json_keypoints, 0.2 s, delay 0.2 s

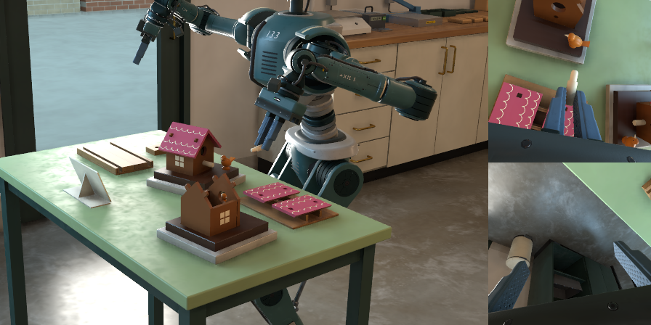R 428 -332 241, 40 -13 -91, 30 95 0, 110. L 294 471 177, 44 6 -90, 45 -88 16, 11. Base. Camera 880 2028 678, -31 -90 -31, -95 32 3
{"right": {"points": [379.2, -317.1, 350.1, 408.2, -394.5, 241.5, 446.9, -270.3, 241.2]}, "left": {"points": [241.0, 463.7, 284.8, 300.8, 457.5, 179.8, 286.8, 485.1, 174.8]}, "base": [0.0, 0.0, 0.000]}

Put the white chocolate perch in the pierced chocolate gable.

{"right": {"points": [379.4, -317.0, 349.7, 408.4, -394.4, 241.1, 447.1, -270.3, 240.8]}, "left": {"points": [279.4, 521.2, 221.6, 336.6, 520.5, 115.6, 327.5, 538.0, 112.5]}}
